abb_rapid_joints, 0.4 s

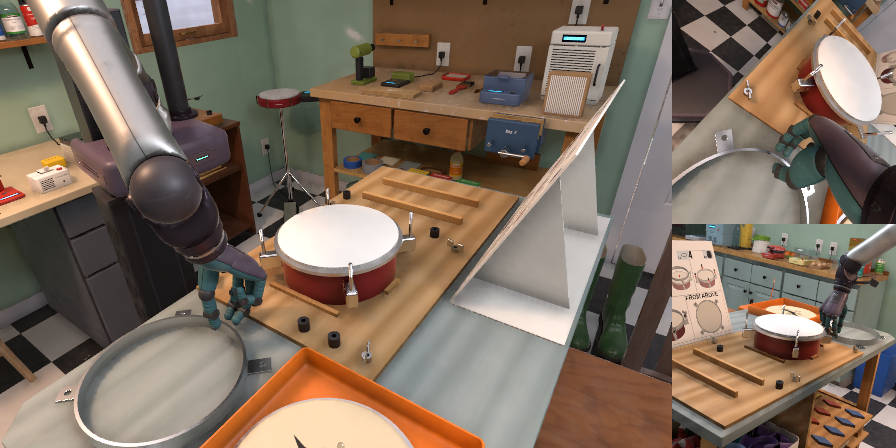R joints 29 52 19 80 3 58 -117, 554 -112 33, 5 -30 -95, -15 94 -30, 16, tips 15 31 124, 24 63 125, 6 62 125, -10 40 66, -21 39 60. Torso joints 754. Base. Camera 1039 -318 469, -64 58 -50, 69 72 -5
MoveAbsJ [28.7,52.0,18.9,79.8,3.1,58.1,-116.7], vmax, fine, tool0;
g_MoveTo 16.5;
Set_thumb [14.8,31.1,124.3];
Set_index [23.6,62.7,125.4];
Set_middle [6.4,62.4,125.3];
Set_ring [-9.7,40.2,66.4];
Set_little [-21.1,38.7,60.0];
Set_torso [754.1];
Set_base [0.0,0.0,0.0];

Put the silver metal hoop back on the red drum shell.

MoveAbsJ [28.8,53.7,18.7,80.0,2.8,56.3,-117.2], vmax, fine, tool0;
Set_thumb [14.9,31.2,124.9];
Set_index [24.1,62.9,125.5];
Set_middle [6.4,62.6,125.4];
Set_ring [-9.6,40.4,66.3];
Set_little [-20.9,38.7,60.1];
Set_base [0.1,-0.1,0.0];
